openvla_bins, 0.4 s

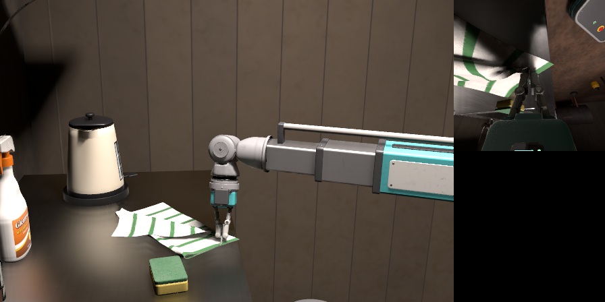R -12 192 1259, -5 100 1, 99 5 -14, 2. Camera 1486, 0 -96 -30

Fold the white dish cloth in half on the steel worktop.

128 130 128 137 128 127 18
